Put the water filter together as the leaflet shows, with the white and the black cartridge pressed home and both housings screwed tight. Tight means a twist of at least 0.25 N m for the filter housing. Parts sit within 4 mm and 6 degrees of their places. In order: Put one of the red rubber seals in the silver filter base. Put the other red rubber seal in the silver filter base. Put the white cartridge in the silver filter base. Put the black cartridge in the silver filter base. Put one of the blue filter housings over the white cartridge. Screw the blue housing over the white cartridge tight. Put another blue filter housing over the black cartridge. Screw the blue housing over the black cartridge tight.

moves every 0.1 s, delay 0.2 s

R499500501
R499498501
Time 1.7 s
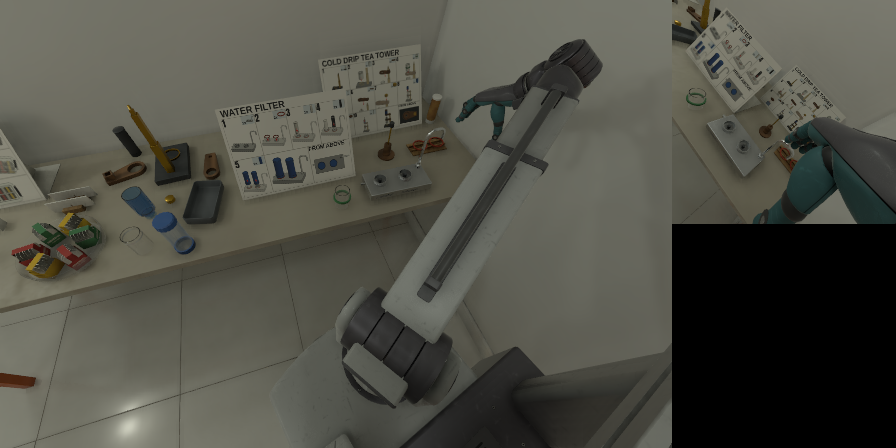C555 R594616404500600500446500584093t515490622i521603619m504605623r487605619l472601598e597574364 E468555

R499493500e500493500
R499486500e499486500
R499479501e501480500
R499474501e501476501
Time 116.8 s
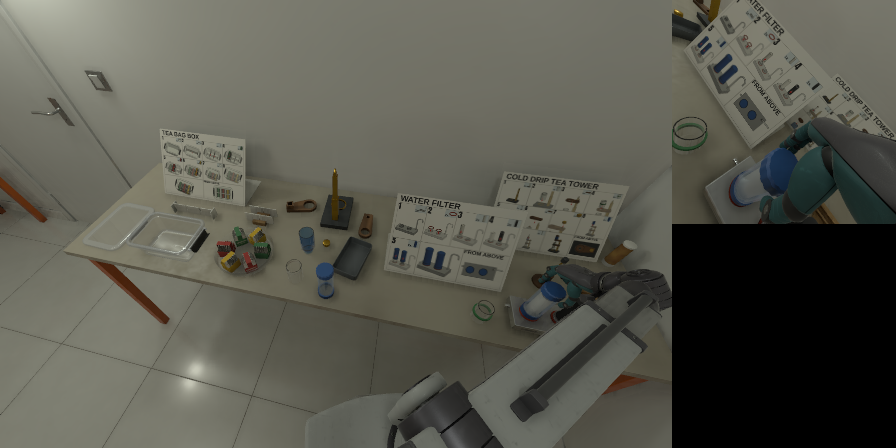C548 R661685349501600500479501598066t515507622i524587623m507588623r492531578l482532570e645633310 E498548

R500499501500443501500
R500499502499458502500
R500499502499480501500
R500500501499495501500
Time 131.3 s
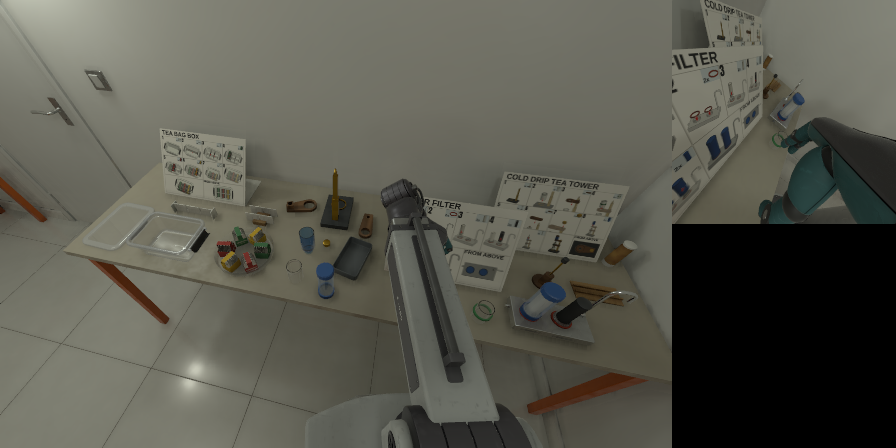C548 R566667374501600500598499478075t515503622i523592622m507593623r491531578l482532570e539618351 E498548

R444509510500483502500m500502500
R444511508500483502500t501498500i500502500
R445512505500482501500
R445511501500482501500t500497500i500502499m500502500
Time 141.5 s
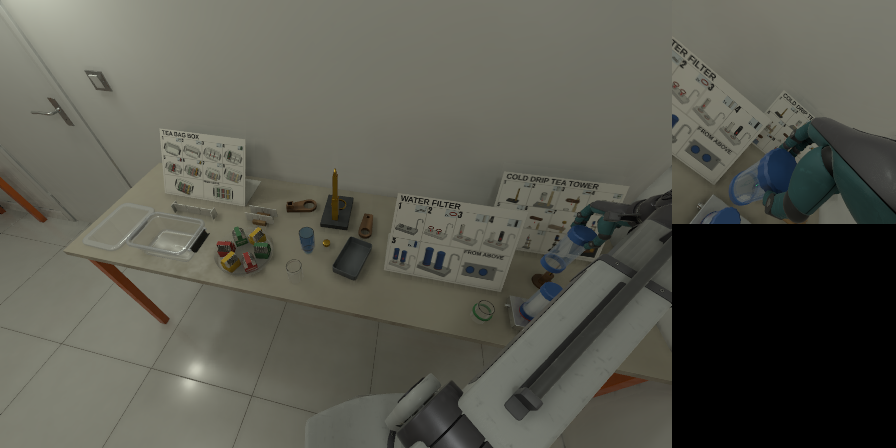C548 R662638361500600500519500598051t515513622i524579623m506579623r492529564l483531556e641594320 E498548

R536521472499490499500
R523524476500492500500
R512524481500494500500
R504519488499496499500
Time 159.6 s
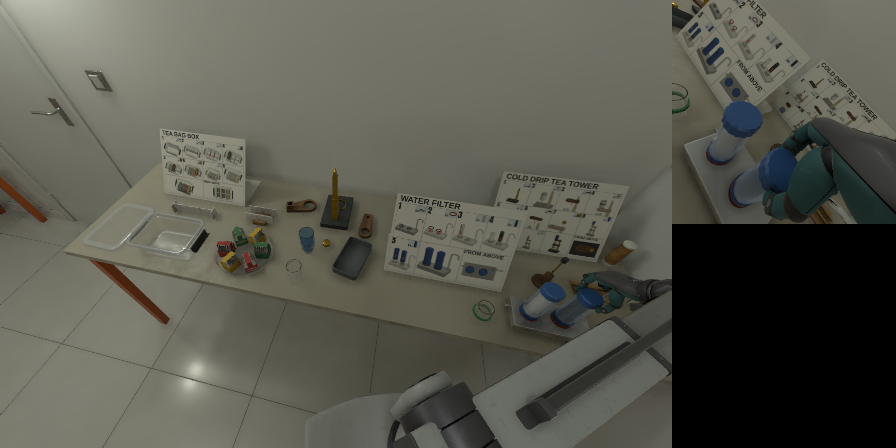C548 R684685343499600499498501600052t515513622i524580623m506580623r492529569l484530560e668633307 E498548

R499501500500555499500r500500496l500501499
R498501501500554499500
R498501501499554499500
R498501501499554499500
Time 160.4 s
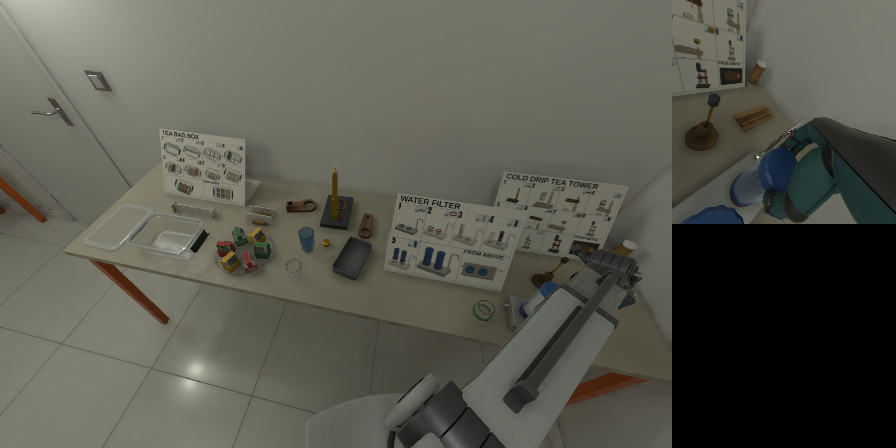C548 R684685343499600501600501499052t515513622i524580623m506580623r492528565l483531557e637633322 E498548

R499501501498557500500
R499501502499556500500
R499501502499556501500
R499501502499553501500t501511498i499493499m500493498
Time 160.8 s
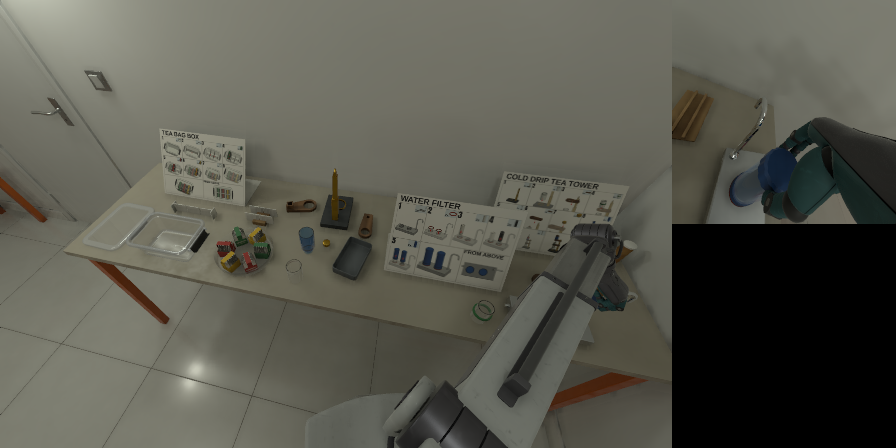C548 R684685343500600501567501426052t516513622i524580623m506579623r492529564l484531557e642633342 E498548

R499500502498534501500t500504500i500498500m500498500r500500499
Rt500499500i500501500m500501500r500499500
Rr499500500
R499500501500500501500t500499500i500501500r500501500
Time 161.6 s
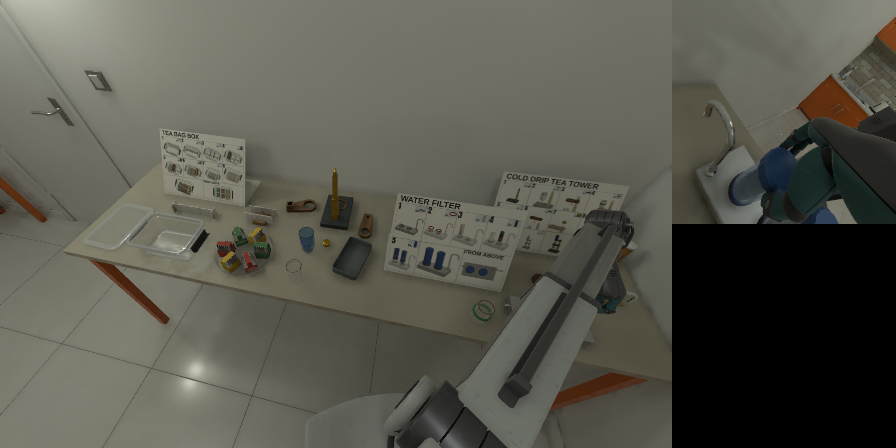C548 R684685343500600500512500401057t516511622i524583623m506582623r493529565l484531557e658633354 E498548

Rr499501506l499501510
Rt499500500m501501500
Ri500499500r500501503l500501504
Ri500499500r500501503l500501502
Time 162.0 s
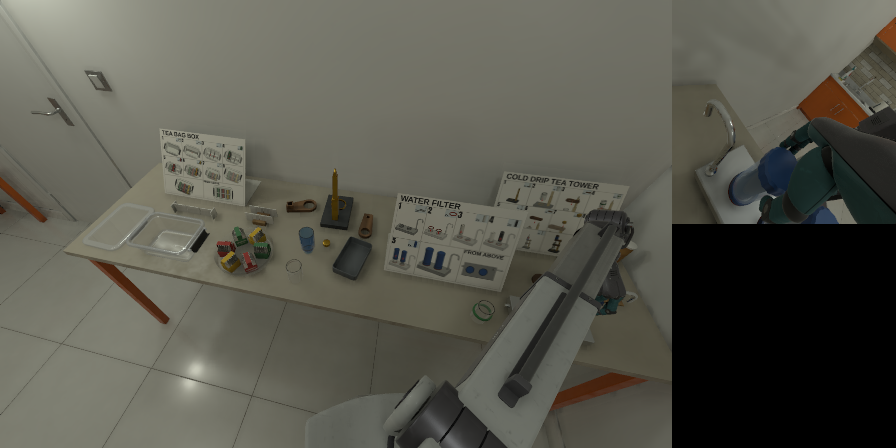C548 R684685343500600500512500401066t516507622i524588623m506587623r492530571l482531564e658633354 E498548

Rr499501503l500501502
Rr499501503l500501502
R500500501500496500500l500501502
R500500501500477500500r500500502
R499500501500457500500
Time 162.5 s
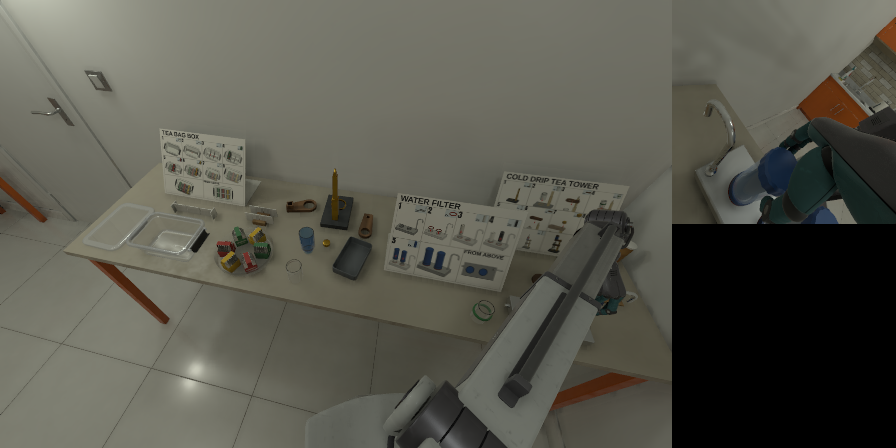C548 R684685343500600500513500401066t515507622i524587623m507588623r491532576l482532568e658633354 E498548

R498500501500446499500l500500501
R499500501500443499500l500500502
R499500501500443499500
R499500500501444499500
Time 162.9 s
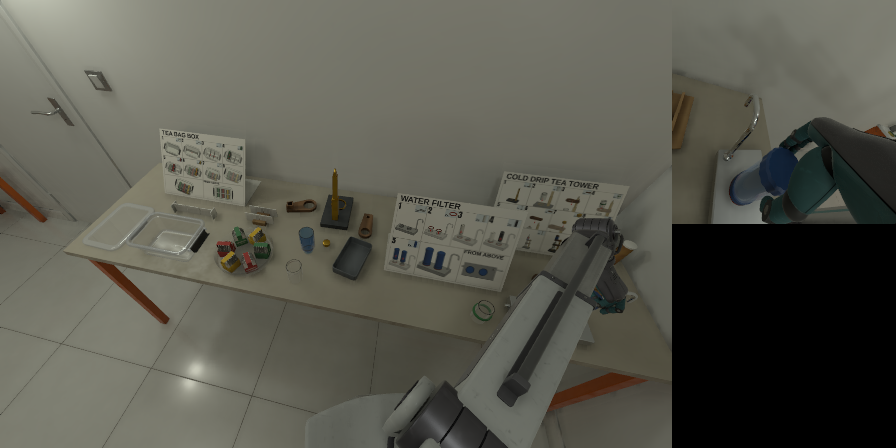C548 R684686343499600500568501427066t515507622i524587623m507588623r491531578l482533569e646633346 E498548

R499500500501444499500
R499499500501444499500
R500499501501445500500
R500499501501445500500
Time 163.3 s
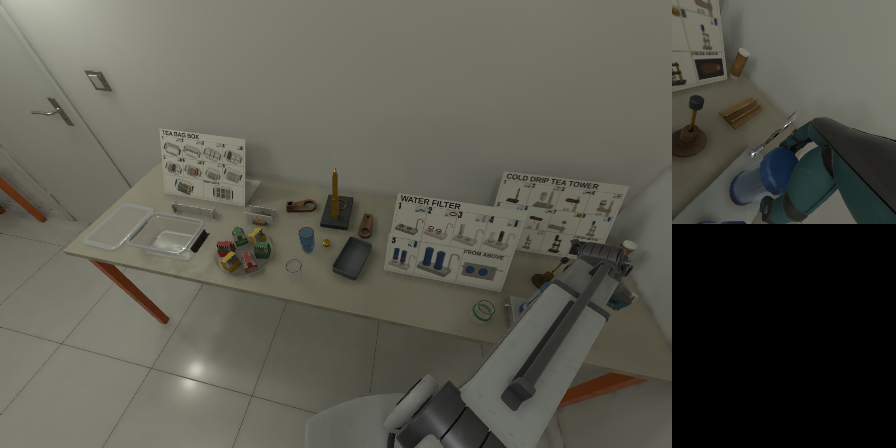C548 R684686343499600499600501501066t515507622i524587623m507588623r491531578l482533570e637633327 E498548

R501499501502446499500
R500499500502447500500
R500500500501445500500
R501500501501444500500
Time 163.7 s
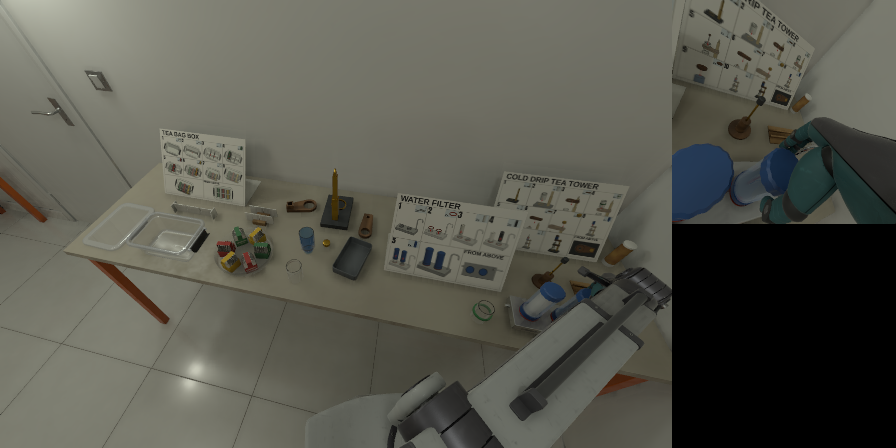C548 R684686343500600499570501572066t515507622i524587623m507588623r491531578l482533570e643633311 E498548

R501500501501443501500
R500499501501443502500
R500499501501444502500
R500499501501443501500
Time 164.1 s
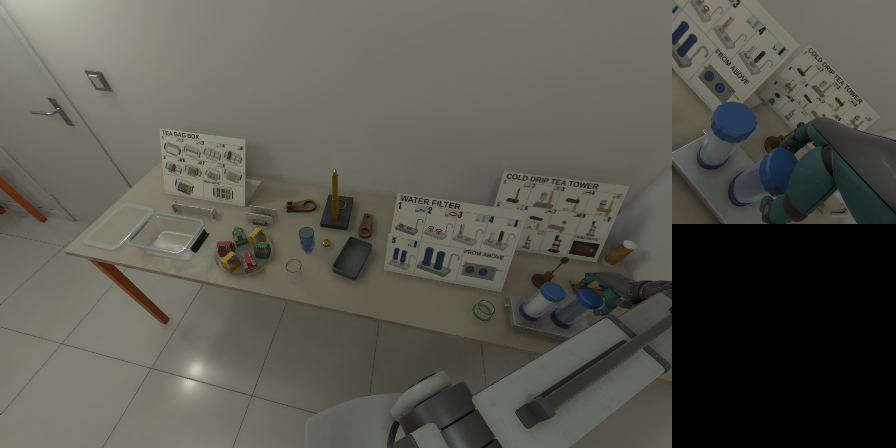C548 R684686343501600499495501600066t515507622i524587623m507588623r491531578l482533570e662633306 E498548

R500500501500442501500
R500500502499445501500
R500499502499462502500
hold
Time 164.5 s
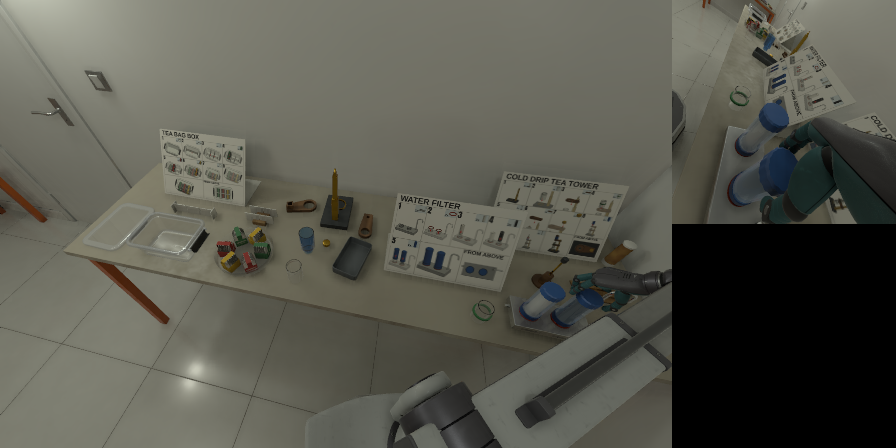C548 R684686343501600501423501564066t515507622i524587623m507588623r491531578l482533570e682633316 E498548

hold
R499500501500500500500t500502500m500499500
Rt500505500i500496500m500496500
Rt500508500i500493500m500492500
Rt500510500i500490500m500490500
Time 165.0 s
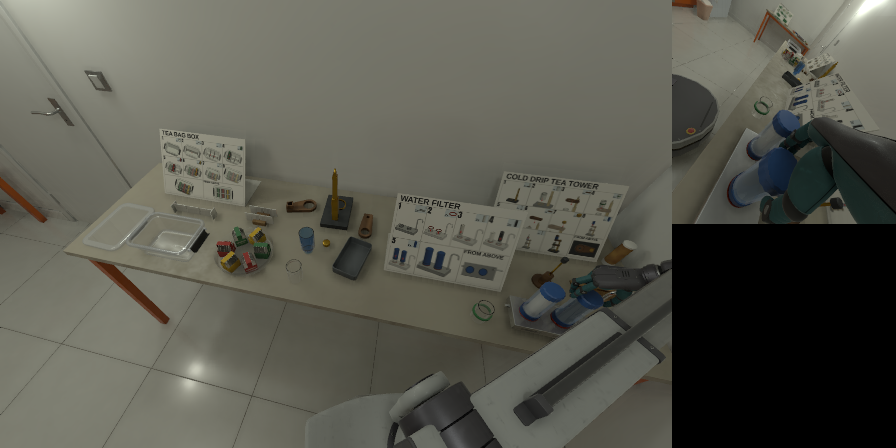C548 R684686343500600500410500545065t515507622i524587623m507588623r491531578l482533570e688634324 E498548

Rt500501499i500501500m500499499
Rt501506499i499499500m500500499r500499497l501499498
Rt501513498i499496500m500497499r500499496l502499496
Rm500495499r500499496
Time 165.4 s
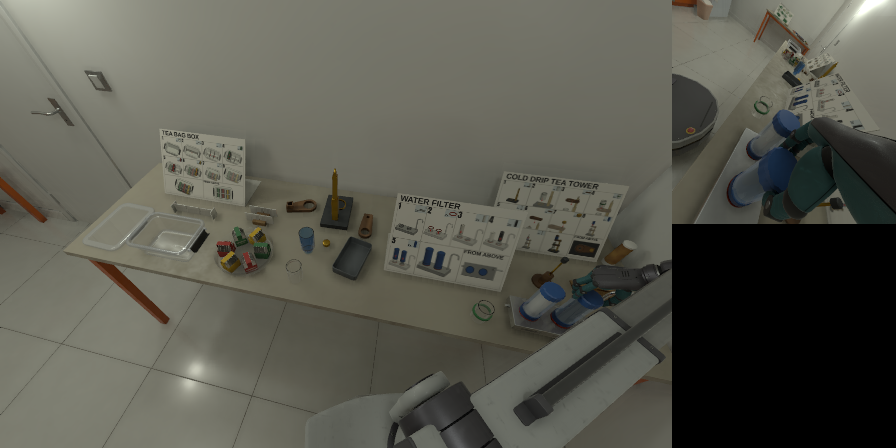C548 R684686343500600501410500545055t515512623i524582623m507581623r491531578l482533570e688634323 E498548

R499499501500501500500t501515498i499492500m499492499r500499496l502500496
R499499501499518500500i499491500r500499496l501499496
R499499501499540500500r500499496l501499496
R498499501500553500500t501515497m500493499r500499496l501499496
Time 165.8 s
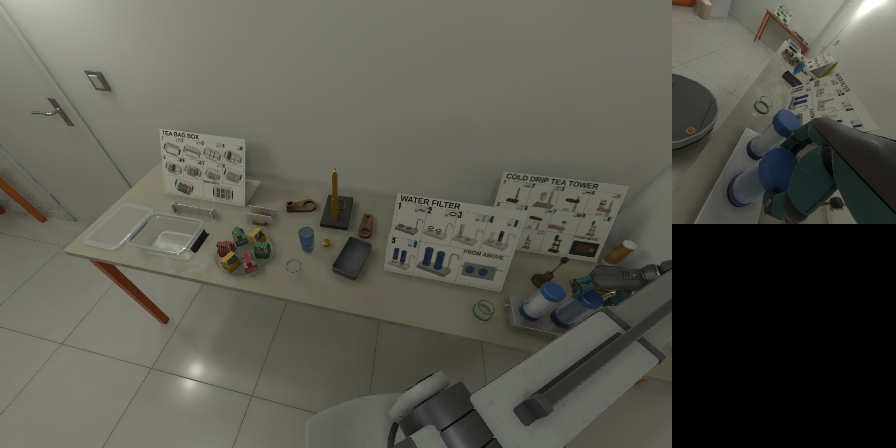C548 R684686343500600501411500545053t515514622i524582623m506581622r491530574l483532565e688634323 E498548

R499500501501557499500r500499496l501500496
R499500501501557499500t501516497i500493499r500499496
R498499500500556499500r500499496l500500498
R498500500500556499500r500500496l500500498
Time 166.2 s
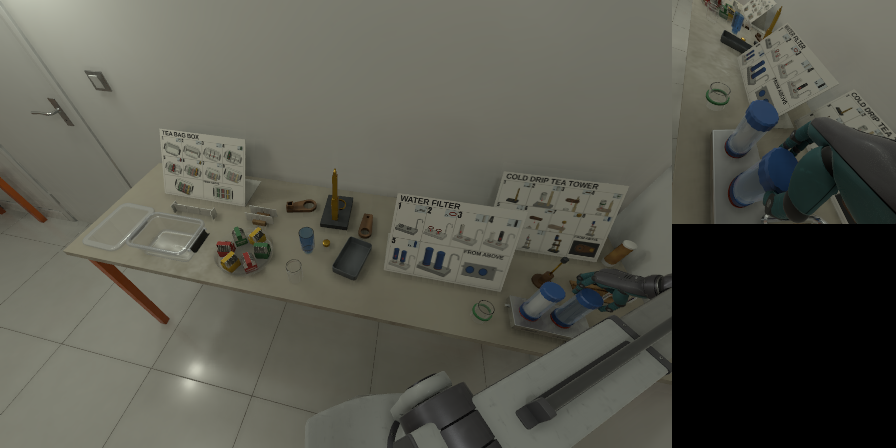C548 R684686343500600499459500591052t514513622i524581623m506580623r492529570l484530560e676633310 E498548

R498500501500557499500
R498500501500556499500
R498500501500554499500t504515498r500500497
R498500502500553499500
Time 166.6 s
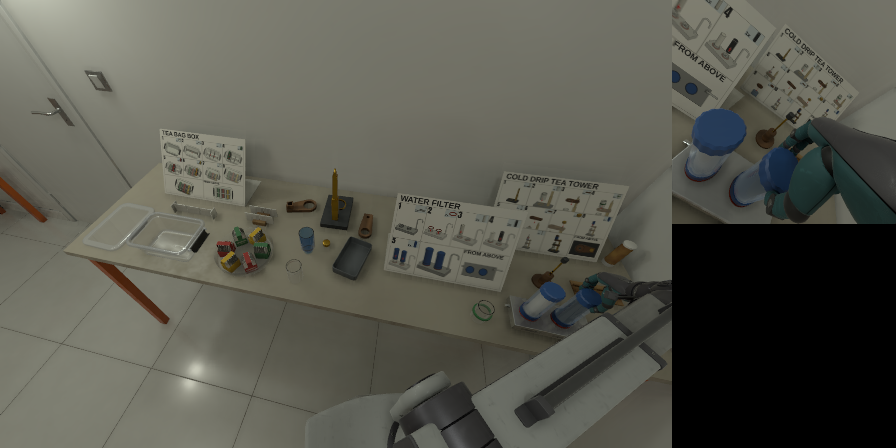C548 R684686343499600499540501592052t513514622i524581623m506580623r492528566l484531557e654633306 E498548

R499500502499553499500
R499500502499554499500
R499500502499556499500
R500500502498557499500
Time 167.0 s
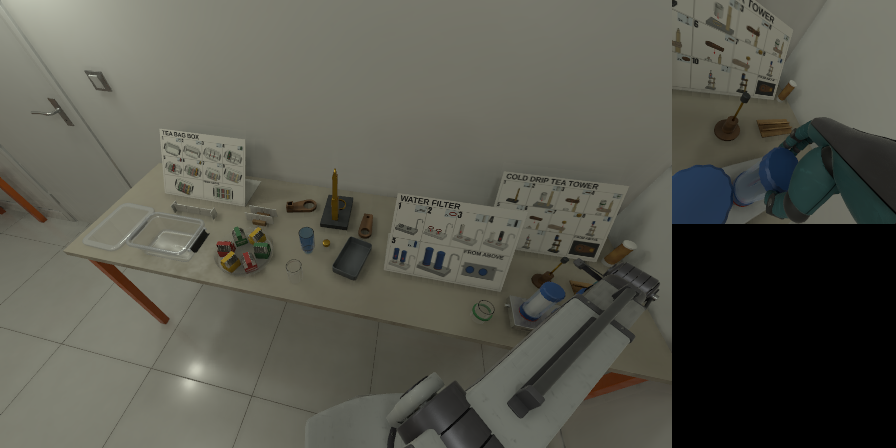C548 R684686343498600501593501537052t514514622i524581623m506581623r492528565l484531556e639633316 E498548

R500500502498557499500t504514498i498491500m500492499
R500500502498557500500
R500500502499556500500
R500500502499556500500
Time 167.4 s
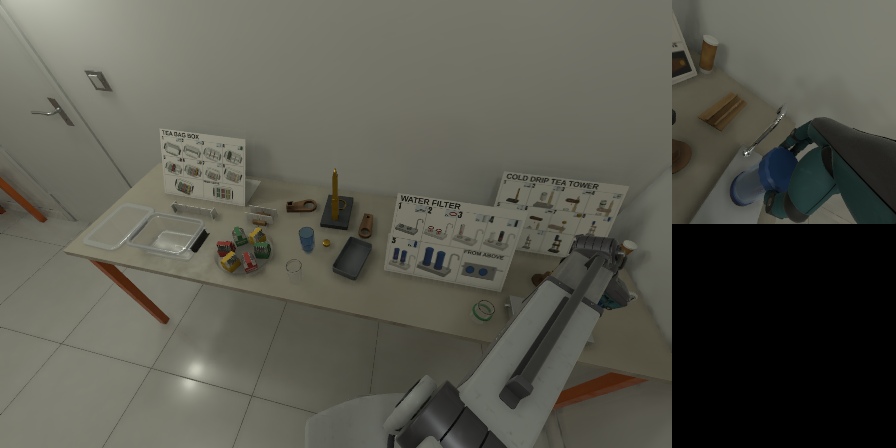C548 R684686343500600501590501457052t514514622i524581623m506581623r492528565l483531556e639633335 E498548

R500500502499556501500t503514498i499492500
R500500502498542501500t501507499i499496500m500497499r500500499
R500500502498519501500t499500500i500500499m500501500r500500501
R500500501499505501500t500499500i500501500r499500500
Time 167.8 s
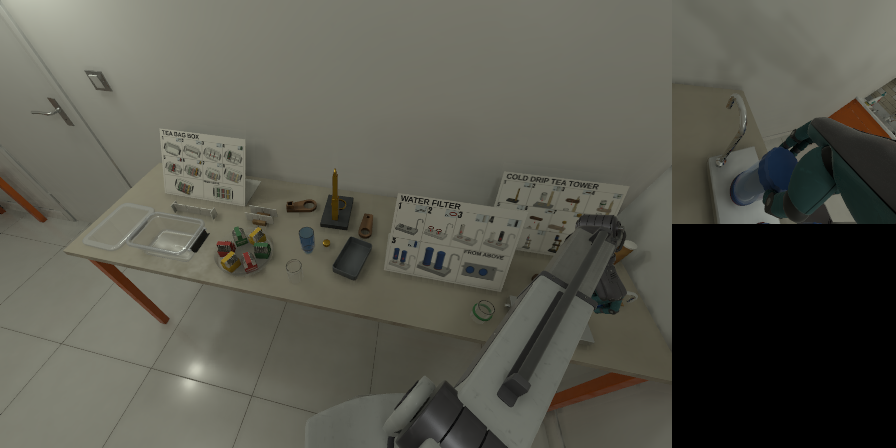C548 R684686343501600501529501404052t515514622i524581623m506580623r492528565l483531556e653634351 E498548

Rr500500499
Rt501499500i500501500m500501500r500500499
Rt501498500i500502500m500502500
Rt501494500i500505500m500506500r500500501l500500501
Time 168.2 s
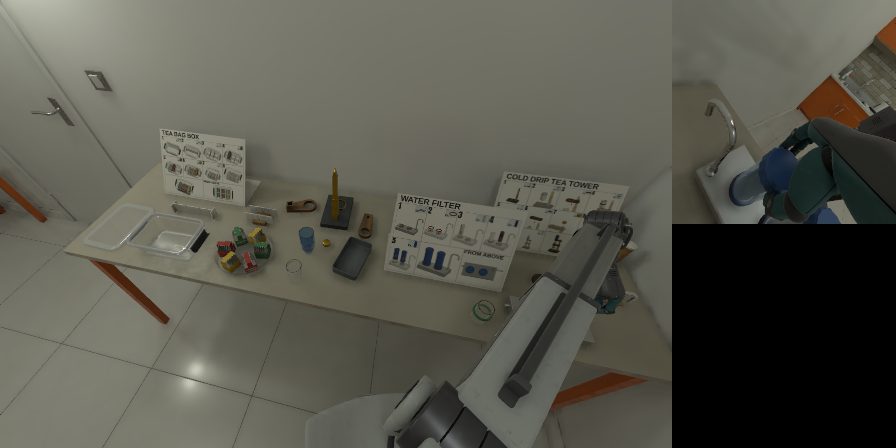C548 R684686343500600500513500401055t514512622i524583623m506582623r492528565l484531556e658634354 E498548

Rr500502505l499500502
Rt500497500i500502500m501503500r500501505l499501507
Rr499502509l500500510
Rt500501500r499502508l500501509
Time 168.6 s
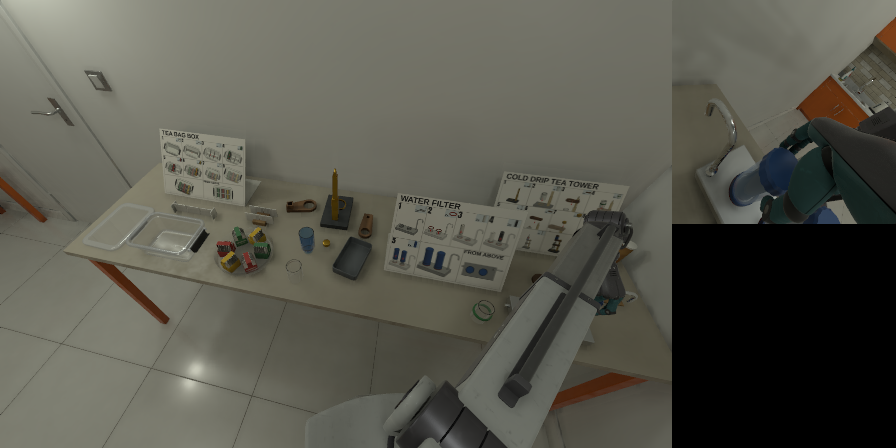C548 R684686343500600500513500401066t515507622i524588623m506587623r492529568l483531558e658634354 E498548

Rl500501507
hold
hold
R499500501500479500500l500501502
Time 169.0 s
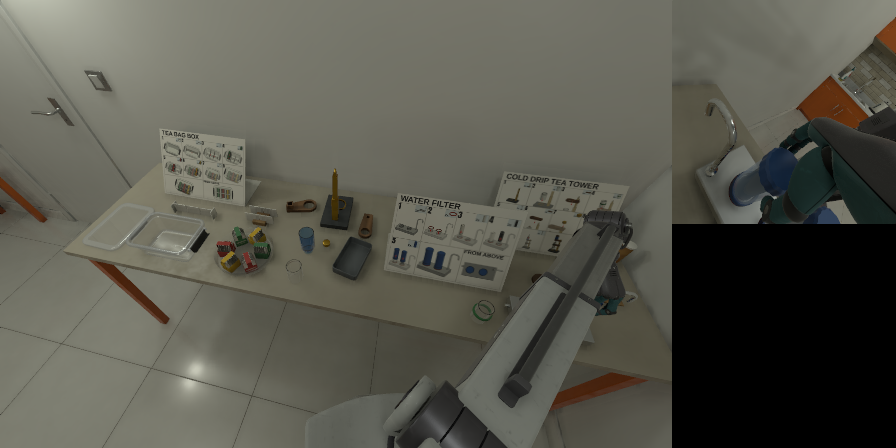C548 R684686343500600500513500401065t515507622i524587623m506587623r491531578l483531568e658634354 E498548

R499500501501457500500
R498499501500448500500
R498499501500447499500
R499500501500447499500
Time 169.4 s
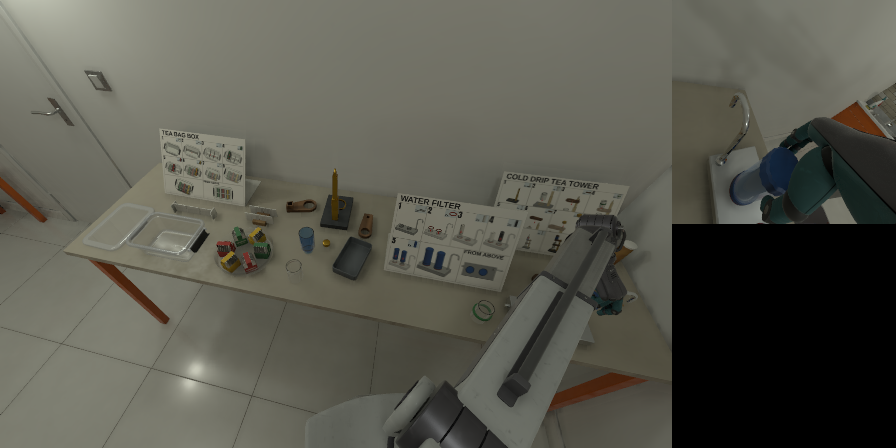C548 R684686343499600500549501413065t515508622i524587623m507587623r491532578l482532570e651634350 E498548

R499500500501447499500
R499500501501447500500l500500501
R499500500501447499500
R500500500501447499500
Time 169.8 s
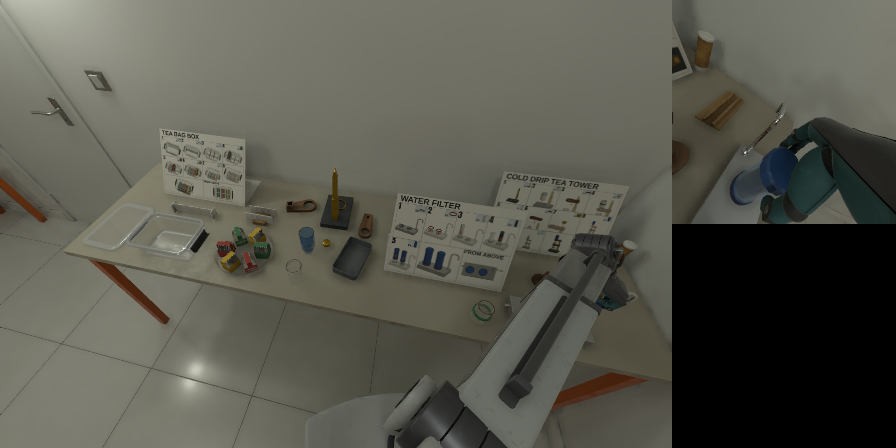C548 R684686343499600499596501473065t515508622i524587623m507587623r491532578l482532570e638633334 E498548

R500499500501447499500
R500499501501447500500
R500499501502447500500
R501499501502447500500
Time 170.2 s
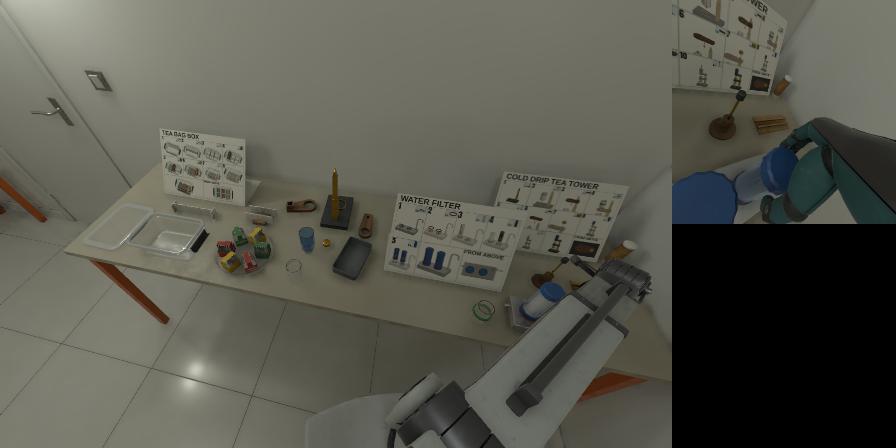C548 R684686343499600498588501548065t515508622i524587623m507587623r491532578l482532570e639633316 E498548

R501499500502447500500
R500499500501447500500
R500499500501447501500
R500500501501447501500
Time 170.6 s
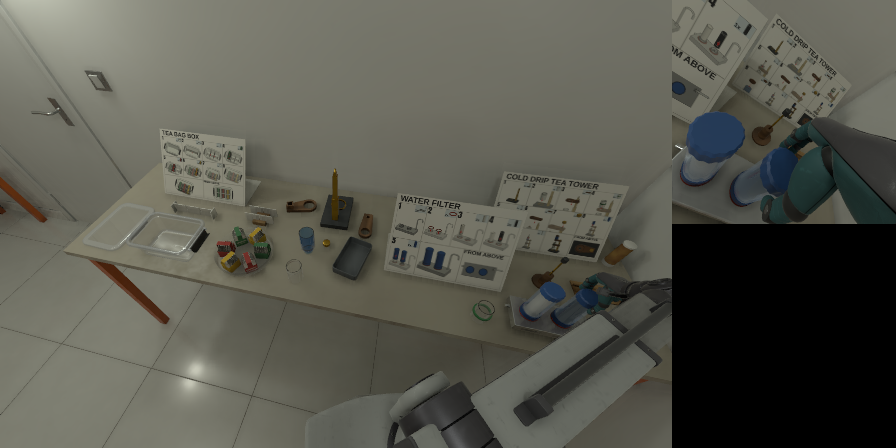C548 R684686343501600499530501595065t515508622i524587623m507587623r491532578l482532570e654633306 E498548

R500500501501447501500
R500499501500447501500
R501499501499446501500
R500500502499447501500
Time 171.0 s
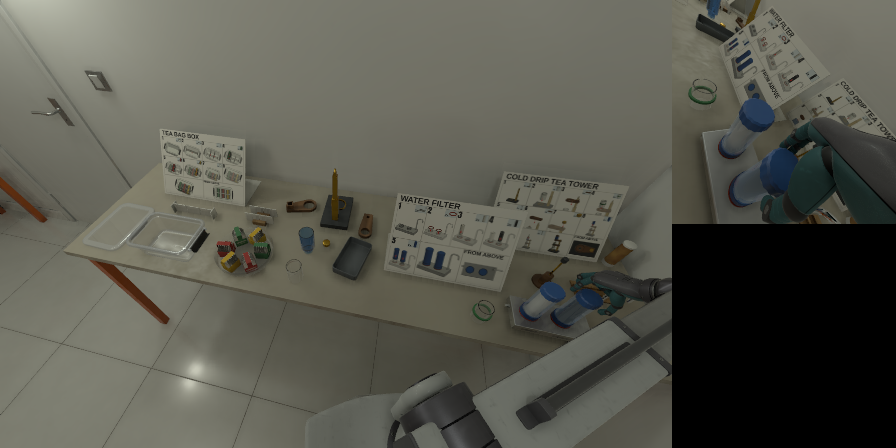C548 R684686343501600500454500589065t515508622i524587623m507587623r491532578l482532570e673634309 E498548

R500500502499450502500
R500499501499468502500
hold
R499499501500498500500
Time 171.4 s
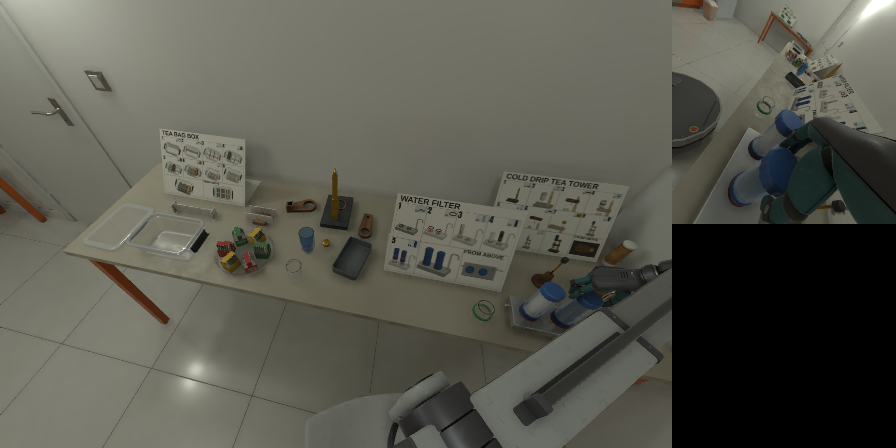C548 R684686343500600501407500536065t515508622i524587623m507587623r491532578l482532570e687634324 E498548

Rt500502500i500497500m500498500
Rt500505500i500493500m500495500
Rt500509500m500492500
Rt500510500i500494500m500495500
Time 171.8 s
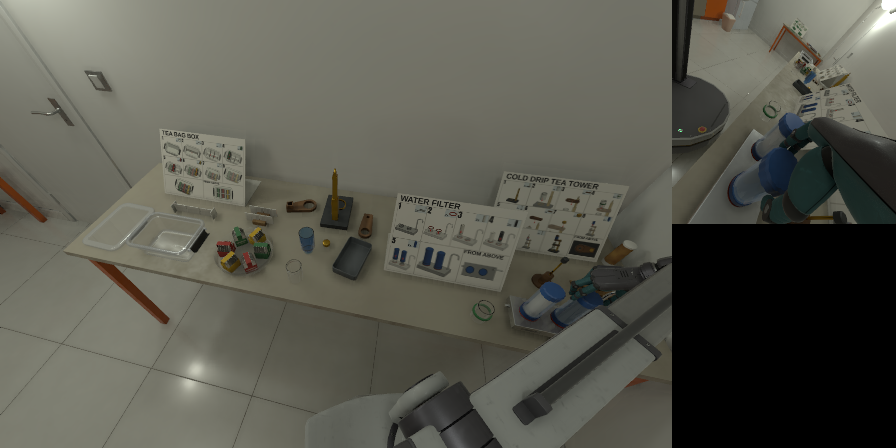C548 R684686343500600501405500532063t515509622i524586623m506586623r491532578l482532570e689634327 E498548

Rt500499500i500499500m500495500
Rt501502499i500496500m500497499
Rt501514498i499490500m500492499r500499496l501500498
Rt502527494i499485499m499487497l501499496
R500500500500504500500t502529493i498484499m499486497r501499496l502499496
R500500500500523500500t503531492i498482498m500483496r500499496l502500496
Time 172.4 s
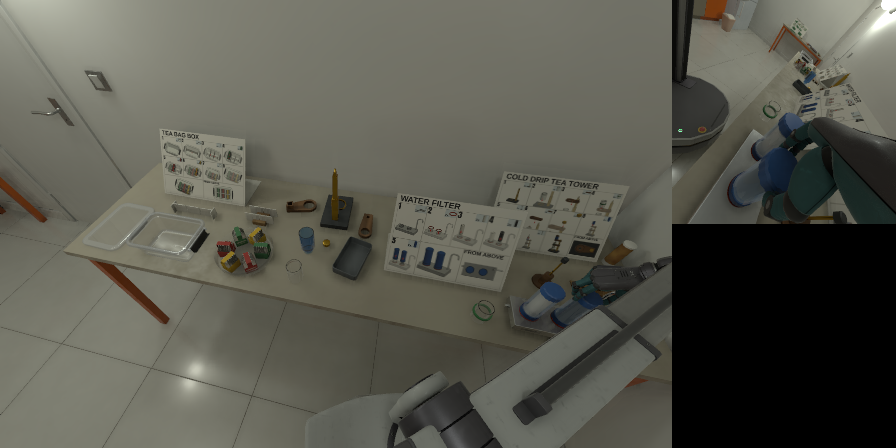C548 R684686343500600500405500532053t515512622i524580623m506580623r491531578l482532569e689634327 E498548

R499500501499543500500i498481498m500483496r500499496l502500496
R499500501500554500500r500499496l501499496
R499500501500556500500r500499496l500499496
R500500500500556500500r500499496l500499497
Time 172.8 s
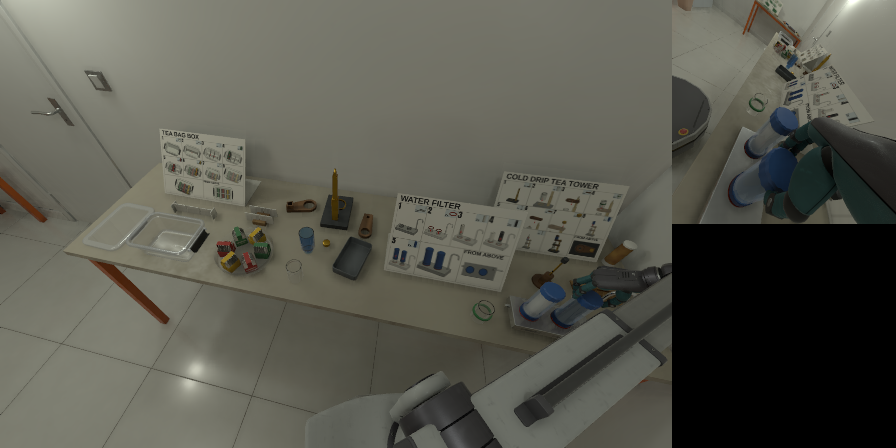C548 R684686343500600500420500560051t514514622i524580623m506579623r491530573l484531564e685634319 E498548

R499500500500556499500r500499496l500500498
R499500500500556499500r500499496l500501498
R499500500501556499500
R498501500500556499500r500500496l500501499
